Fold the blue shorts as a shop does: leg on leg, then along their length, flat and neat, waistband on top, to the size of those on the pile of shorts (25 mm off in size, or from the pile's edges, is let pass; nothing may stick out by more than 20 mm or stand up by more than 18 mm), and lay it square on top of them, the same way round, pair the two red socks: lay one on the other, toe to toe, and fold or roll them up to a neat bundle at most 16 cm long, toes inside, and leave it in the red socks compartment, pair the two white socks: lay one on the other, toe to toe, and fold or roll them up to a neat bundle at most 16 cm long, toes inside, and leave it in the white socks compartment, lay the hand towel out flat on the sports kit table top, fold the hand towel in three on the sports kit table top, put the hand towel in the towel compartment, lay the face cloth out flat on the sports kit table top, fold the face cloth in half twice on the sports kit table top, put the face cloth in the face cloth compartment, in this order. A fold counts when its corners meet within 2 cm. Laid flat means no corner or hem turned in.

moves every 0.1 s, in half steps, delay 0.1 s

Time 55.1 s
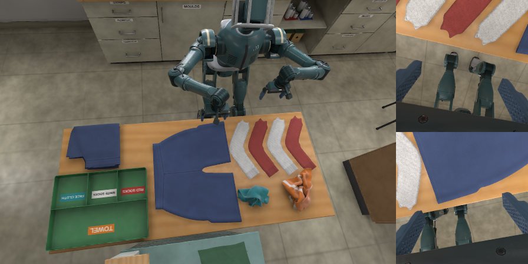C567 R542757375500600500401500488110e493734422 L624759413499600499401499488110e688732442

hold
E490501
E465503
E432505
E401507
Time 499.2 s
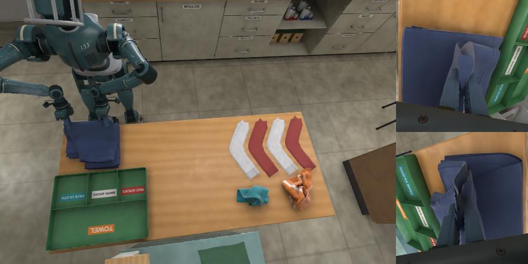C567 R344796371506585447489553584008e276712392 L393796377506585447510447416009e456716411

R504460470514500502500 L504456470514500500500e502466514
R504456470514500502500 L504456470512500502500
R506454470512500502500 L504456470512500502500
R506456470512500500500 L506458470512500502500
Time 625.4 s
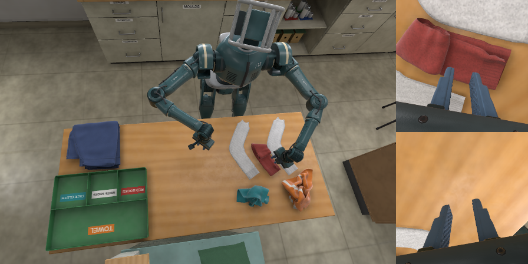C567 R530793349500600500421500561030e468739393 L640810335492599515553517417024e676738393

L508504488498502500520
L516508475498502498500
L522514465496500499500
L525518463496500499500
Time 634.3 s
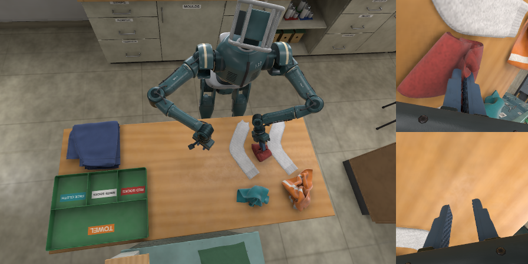C567 R530793349500600500421500561030e468739393 L630820355537572441538431439005e674741392

L500500500
L500500500
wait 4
L500500500500500500517
hold
hold
hold
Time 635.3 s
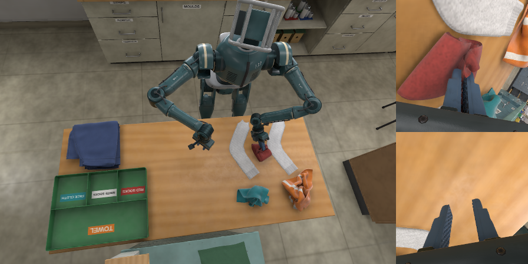C567 R530793349500600500421500561030e468739393 L629820355538569439537428442005e672742392

hold
hold
hold
hold
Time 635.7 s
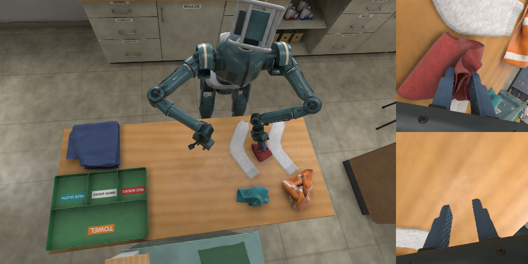C567 R530793349500600500421500561030e468739393 L629820355538569438537428442022e672742392

hold
hold
hold
L500502502
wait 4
L496498509502500502500
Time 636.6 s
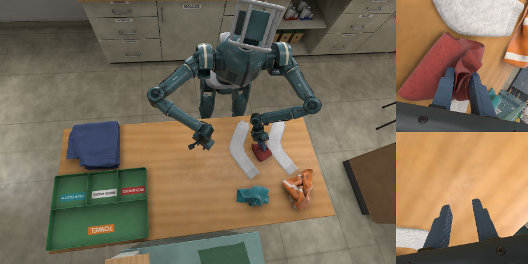C567 R530793349500600500421500561030e468739393 L629820355538569438537427442022e672742392

L489496518507500503500
L483494528511500506500
L480494532514500508500
L481490530516500511500
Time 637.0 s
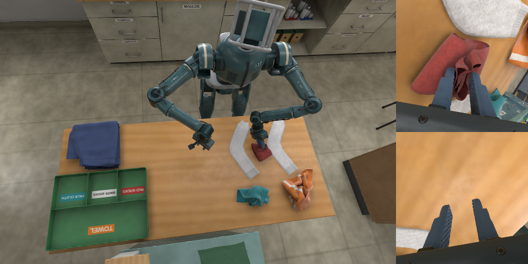C567 R530793349500600500421500561030e468739393 L627819360536573443539432438022e673742392

L484484523521500512500
L487474517525500516500
L490464510528498517500
L494458503530500519500
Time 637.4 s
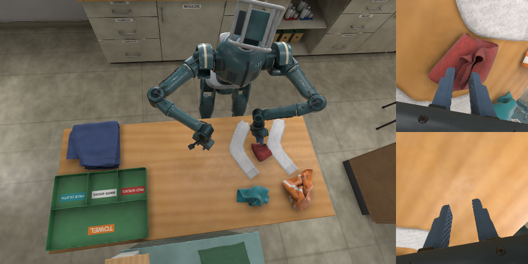C567 R530793349500600500421500561030e468739393 L624815364528585456545447428022e676739393

Re500502500 L500462498530500519500e530464521
L508464488530500519500
L513468481528500517500
L512476479521500514500
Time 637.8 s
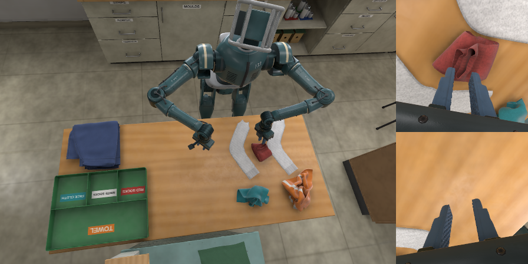C567 R530794349500600500421500561030e468739393 L624807363516596475550470419022e683732398

L511484482516500511500
L506492489
hold
hold
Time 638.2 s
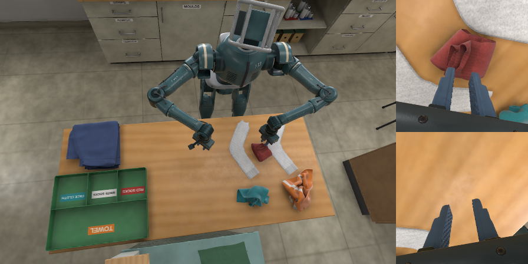C567 R530793349500600500421500561030e468739393 L626804360510598485552482416022e686730400

L506502491507500505530
L513504481514500510500
L519510470521498512500
L520516466525498516500
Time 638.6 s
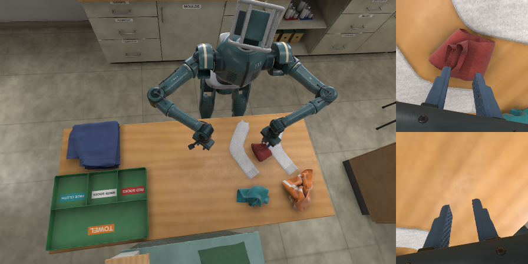C567 R530793349500600500421500561030e468739393 L628805357506599492553490416037e687731401

L520520466528500517500
L520524468526500517500
L519534470523500516500
L516544475521500514500
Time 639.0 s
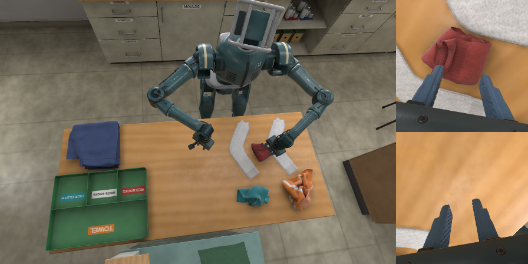C567 R530793349500600500421500561030e468739393 L632809349493599511553513416052e685736399

L511542482516500511500
L508530488512500508500
L503514493
hold
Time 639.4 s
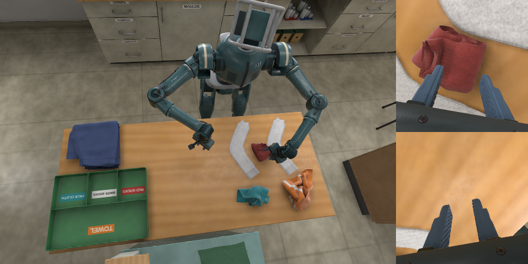C567 R530793349500600500421500561030e468739393 L635817346486596523551527419052e680743396

hold
hold
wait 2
L500508498502500500500
L501516494
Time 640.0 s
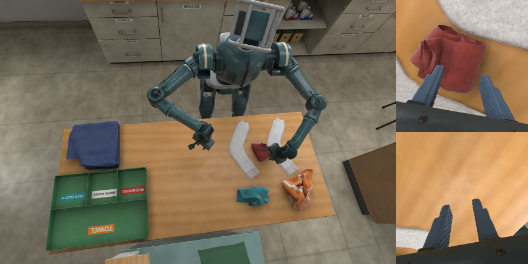C567 R530793349500600500421500561030e468739393 L634817346486596522551526418052e679743396

L499524494502502502500
L499526496502502502500
L500528498
L500528498
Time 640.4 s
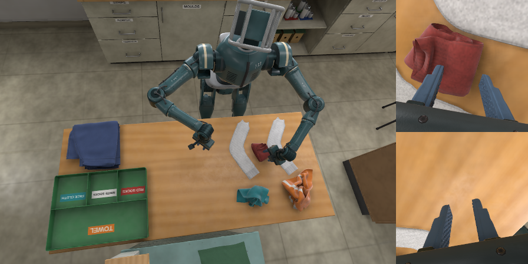C567 R530793349500600500421500561030e468739393 L634822345486596524551528418052e677746395

L502522498
L502516500
hold
hold
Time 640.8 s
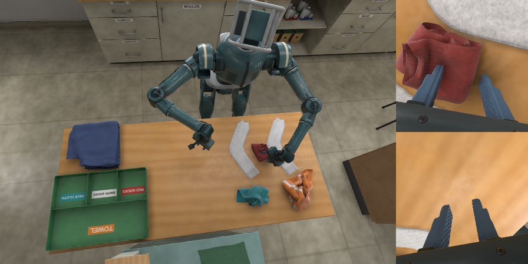C567 R530793349500600500421500561030e468739393 L635826344486596525550529419052e675749394

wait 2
L500502500
L500504500
L498508502
L498508502
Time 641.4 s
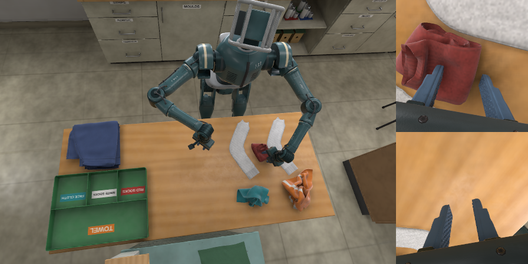C567 R530793349500600500421500561030e468739393 L635827344486596525550528419052e675749394

L498508502
L498508502
hold
hold
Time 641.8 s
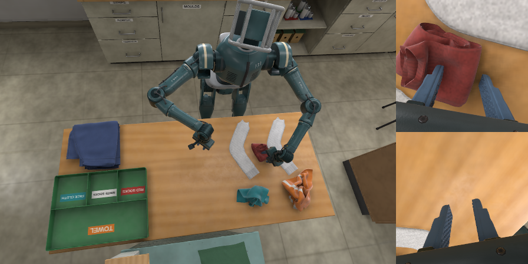C567 R530793349500600500421500561030e468739393 L634828345486596524551528418052e675749394

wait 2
L499506504502500502460
L496506509502500502460
L492506512500500500460
L494506511500500500460
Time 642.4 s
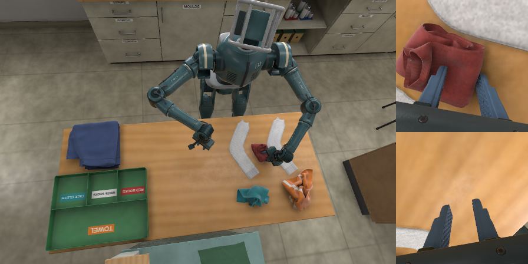C567 R530794349500600500421500561030e468739393 L634828346485596525550529419038e675749394

L496506509500500500490
L496506511500500500490
L496506513500500500490
L494506513500500500490
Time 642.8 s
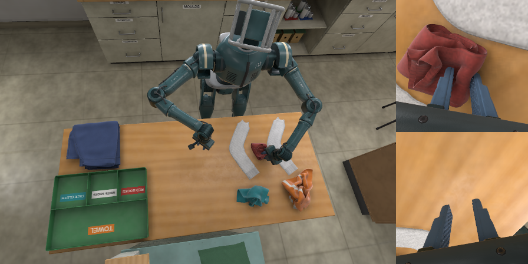C567 R530794349500600500421500561030e468739393 L632827347485596524550529419024e676749395

L496506509
hold
L499506504502500498490
L501508504502500498492
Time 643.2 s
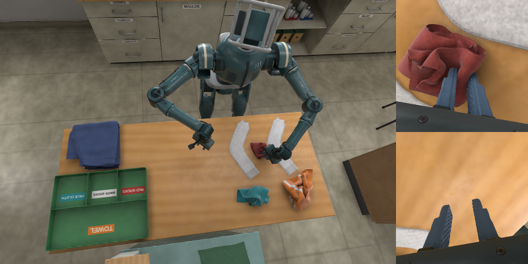C567 R530793349500600500421500561030e468739393 L632827348485596524550529418014e677749395

L501508504500500500493
hold
hold
hold
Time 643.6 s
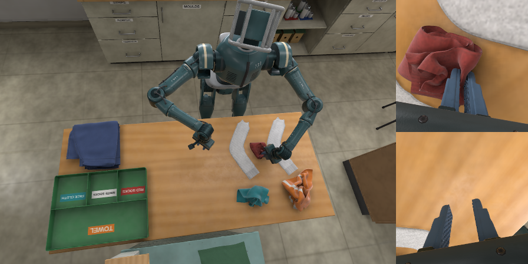C567 R530793349500600500421500561030e468739393 L632827348485596524550528418008e677749396

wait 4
L500496502502500500500
L499488504504500501500
L497480507507500503500
L497472507509500502500
L497468505507498503500
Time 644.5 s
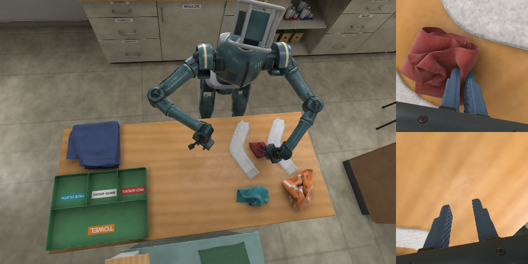C567 R530794349500600500421500561030e468739393 L631825349484595527550531419008e677748395

L495468507507498505500
L496470511509500504500
L494470511507500505500
L494476509505500503500
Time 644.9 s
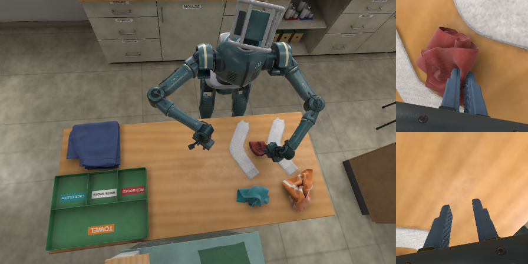C567 R530793349500600500421500561030e468739393 L631818351482593532550537421007e678746395

L495484507505500503500
L497494505
hold
hold
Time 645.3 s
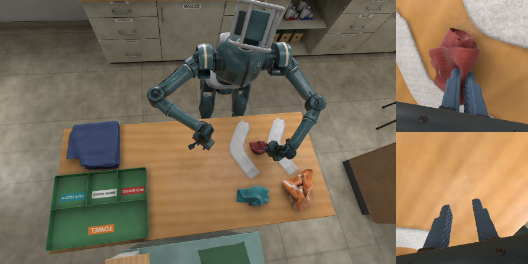C567 R530793349500600500421500561030e468739393 L630815352480592535549540423007e679745396

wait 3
L497490505
L493480507
L492472510
L490468512
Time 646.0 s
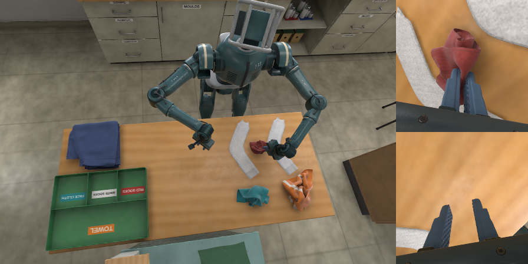C567 R530793349500600500421500561030e468739393 L629812354480592535549540423007e680744396

L490464512
L490466512500502502500
L491470508
L495480505
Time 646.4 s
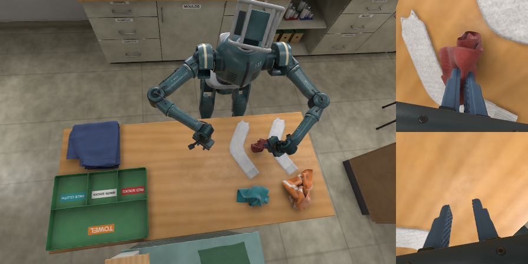C567 R530793349500600500421500561030e468739393 L627805356479592535548540422007e682741397

L496490503
hold
hold
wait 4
L498496498498494498500
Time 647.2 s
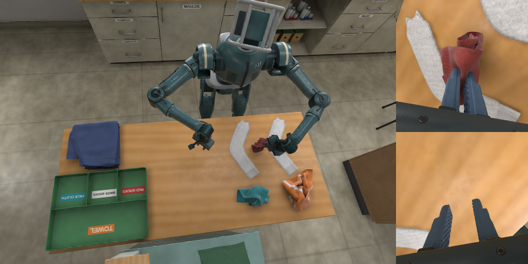C567 R530793349500600500421500561030e468739393 L626803356479591535548540422007e682739397

L495490495498486498500
L493484493498480498500
L490482492498478498500
L490482490497478496500
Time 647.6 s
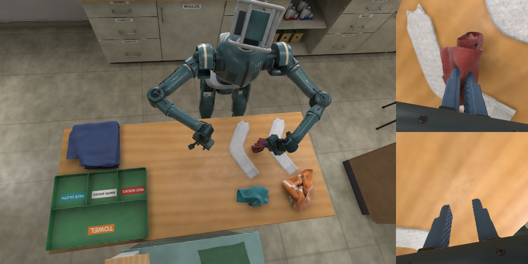C567 R530793349500600500421500561030e468739393 L625801356477592532555539426007e683738398

L490484488497476496500
L490484488498476498500
L490484488498476498500
L491484485497476496500
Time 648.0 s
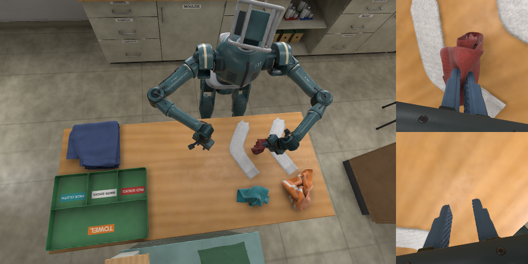C567 R530793349500600500421500561030e468739393 L623798353474593526568536436007e684737398

L493486485497476496500
L493488487497476496500
L493490487497476496500
Re500502500 L493490487497476496500e500484500
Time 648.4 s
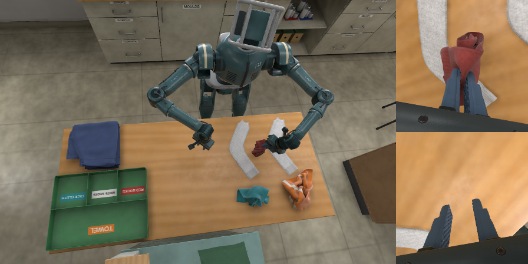C567 R530793349500600500421500561030e468739393 L621795351473594519579533448007e684735398

L491490487500476498500
L493488487500476498500
L495488485499476496500
L493488483499476496500
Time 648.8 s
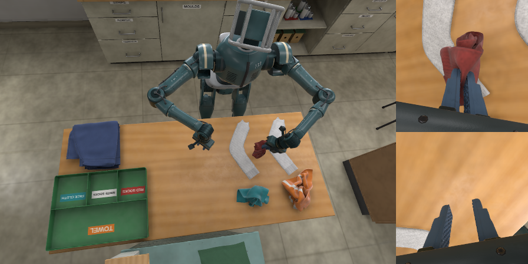C567 R530793349500600500421500561030e468739393 L620793348472595513587531463007e684732398

L493492483499476496500
L495492483497476496500
L494492481497476496500
L494492481499476496500
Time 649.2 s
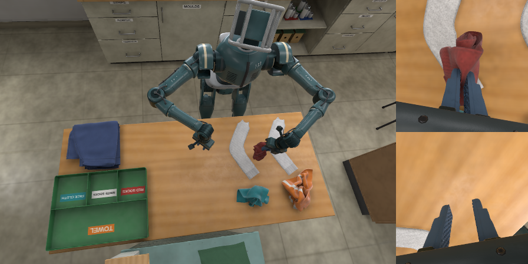C567 R530794349500600500421500561030e468739393 L619790344473596507594528479007e682730397

L496492478499476496500
L498494478499476496500
L498494478499476496500
L496494480500478498500
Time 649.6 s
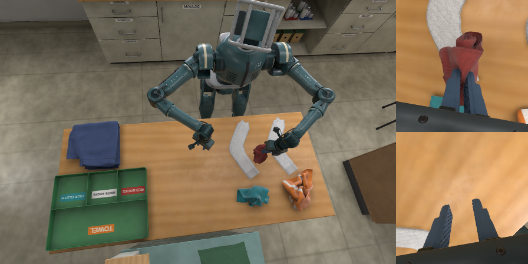C567 R530793349500600500421500561030e468739393 L618789340475597502597525495007e680729396

L497494482500480498500
L497496486500484498500
L498498488500488498500
hold
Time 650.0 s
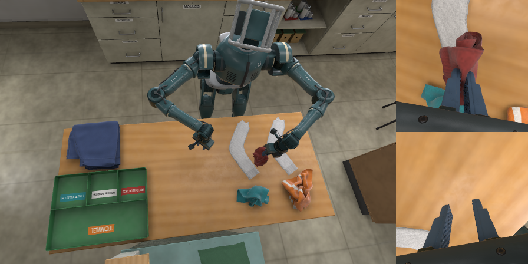C567 R530793349500600500421500561030e468739393 L617788337476597498597524509007e678727395

hold
hold
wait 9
B500498500
B500496500
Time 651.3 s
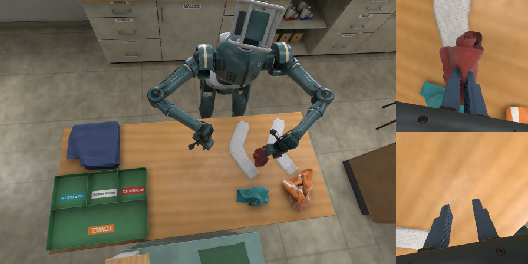C567 R530793349500600500421500561030e468739393 L617788336477597498597523512007e678727394

B500494500
B500492500
B500490500
B500488500
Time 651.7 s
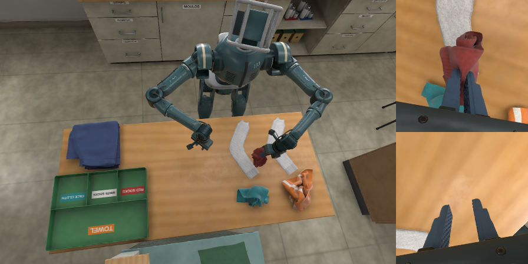C567 R527793349500600500421500561030e466739393 L615788336477597498597523512007e676727394

B500486501
B500484501
B500483500
B500481500
